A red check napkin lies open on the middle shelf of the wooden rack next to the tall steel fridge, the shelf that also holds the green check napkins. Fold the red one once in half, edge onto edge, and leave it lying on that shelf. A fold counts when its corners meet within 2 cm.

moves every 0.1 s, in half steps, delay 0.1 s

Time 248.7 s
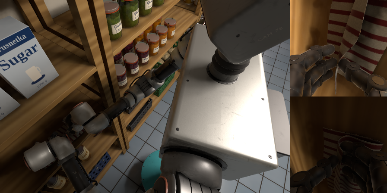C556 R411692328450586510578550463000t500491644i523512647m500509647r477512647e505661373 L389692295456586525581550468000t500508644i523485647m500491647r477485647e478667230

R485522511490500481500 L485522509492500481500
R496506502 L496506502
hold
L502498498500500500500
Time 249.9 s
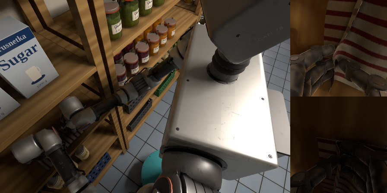C556 R408698331463593504585535460000t500491644i523512647m500509647r477512647e501658372 L385698297470593520587535466000t500508644i523485647m500491647r477485647e470663237

R496492502505500512500t500491501i500504500m500507500r500504500 L498494502505500514500t500511501i500498500m500492500r500499500
R496484502512500525500t500483501i500509500m500514500r500509500 L496484504510500525500t500519501i500493500m500484500r500493500
R502476500514500529500t500478500i500515500m500520500r500514500 L502476500512500529500t500525500i500487500m500478499r500487500
R510474495514500529500i500515500m500516500r500514500 L510472495513500531500t500517500i500488500m500484500r500487500e541518461
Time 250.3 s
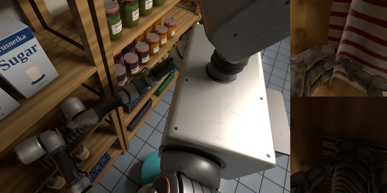C556 R407696331455589508581544462011t500486645i523514647m500514646r477515647e502659373 L384696298462589523584544467012t500515645i523483647m500486647r477484647e473665235

R517472489514500529500t500490500i500510500m500509500 L519472488513500531500t500509500m500492500
R527472482514500529500r500506500 L527472482513500531500i500496500
R540474473512500529500 L540474473513500531500
R553476466512500529500 L555476463510500529500
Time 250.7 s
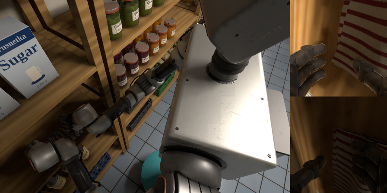C556 R411689329435574518568567469041t500470645i523528647m500529646r477528647e509664376 L388689295440574532569567473042t500531645i523472647m500471646r477471647e488670223

R570482468512500527500 L565480457510500527500
R582488475512502525500 L569486454510500525500
R591494485510502519500 L571492454508500519500
R588498493507500513500 L565498457505500516500
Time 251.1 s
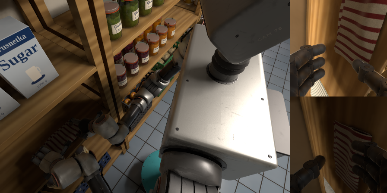C556 R427684323422558523553581475042t500470645i523529647m500529646r477529647e519670378 L402684286428559537555581479043t500531645i523471647m500471646r477471647e510671211

R554500498505500508500 L538500475
R518502501 L513500491
hold
L496504500500500500500
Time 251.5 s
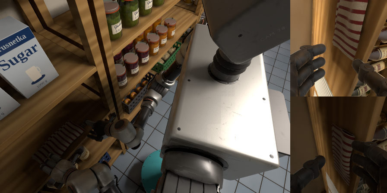C556 R437684322419553524549584477042t500470645i523529647m500529646r477529647e524671379 L410683281425554538550584480043t500531645i523471647m500471646r477471647e517671208

hold
L502500500
hold
hold
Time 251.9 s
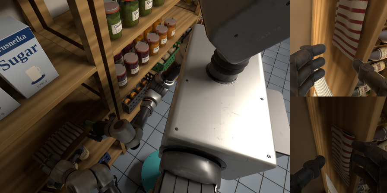C556 R437684322419554525549584477042t500470645i523529647m500529646r477529647e524671379 L409684281425554538550584480043t500531645i523471647m500471646r477471647e517671208

hold
hold
hold
hold
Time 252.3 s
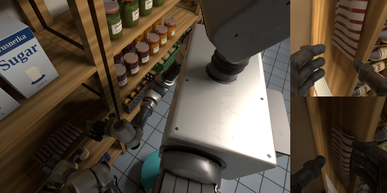C556 R436684322419554525549584477042t500470645i523529647m500529646r477529647e524671379 L409684281425554538550584480043t500531645i523471647m500471646r477471647e517671208

hold
hold
hold
hold
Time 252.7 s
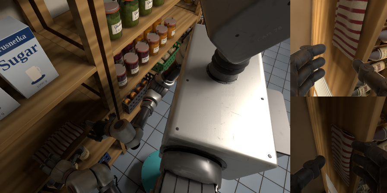C556 R437684322419554525549584477042t500470645i523529647m500529646r477529647e524671379 L409684281425554538550584480043t500531645i523471647m500471646r477471647e517671208

hold
hold
hold
hold
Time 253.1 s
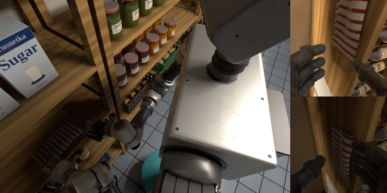C556 R437684322419554525549584477042t500470645i523529647m500529646r477529647e524671379 L409684281425554538550584480043t500531645i523471647m500471646r477471647e517671208

done
